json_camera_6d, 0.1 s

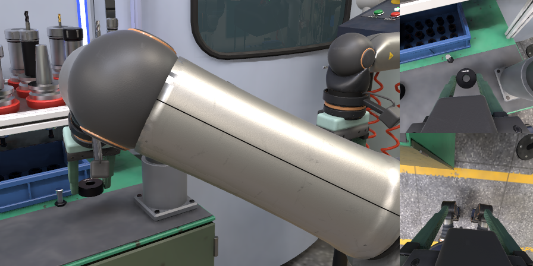R 227 97 751, -1 94 33, 84 -18 51, 80. L -189 88 769, -20 65 73, 92 -14 38, 44. Camera 408, 0 -94 -34
{"right": {"position": [0.227, 0.097, 0.751], "rotation": [-0.542, -0.284, 0.791, 0.840, -0.176, 0.513], "gripper": 0.080}, "left": {"position": [-0.189, 0.088, 0.769], "rotation": [-0.348, -0.748, 0.566, 0.916, -0.141, 0.377], "gripper": 0.044}}

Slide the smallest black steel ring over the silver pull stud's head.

{"right": {"position": [0.228, 0.104, 0.753], "rotation": [-0.542, -0.285, 0.791, 0.840, -0.177, 0.512], "gripper": 0.080}, "left": {"position": [-0.189, 0.088, 0.769], "rotation": [-0.346, -0.749, 0.565, 0.916, -0.139, 0.377], "gripper": 0.034}}
